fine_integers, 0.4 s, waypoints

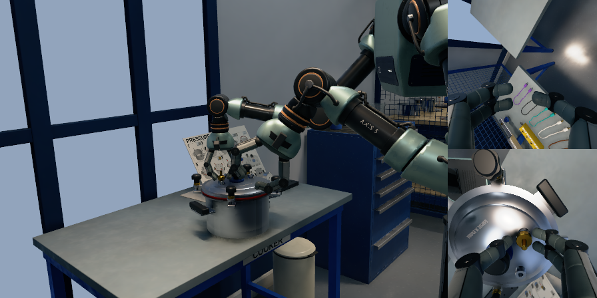R 596 -191 202, 0 0 -100, 100 10 0, 29, tips 0 -23 146, 12 23 146, -12 23 146. L 438 282 319, 58 0 -81, -81 0 -58, 25, tips 0 22 130, 12 -20 131, -12 -20 130. Base. Camera 322 1064 556, 20 -96 -20, -98 -20 -4
59595,-19124,20158,21097,23268,-32,2933,0,-2348,14568,1152,2307,14643,-1151,2284,14649,43816,28170,31910,-18652,18701,-6001,2483,0,2171,12991,1151,-2042,13052,-1152,-2002,13010,0,0,0

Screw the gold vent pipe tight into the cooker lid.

59642,-19129,20161,22707,21709,-63,1268,0,-1502,14466,1151,1521,14640,-1152,1498,14646,43816,28174,31910,-18648,18696,-6009,2483,0,2241,12989,1151,-2051,13044,-1152,-2010,13002,3,3,1
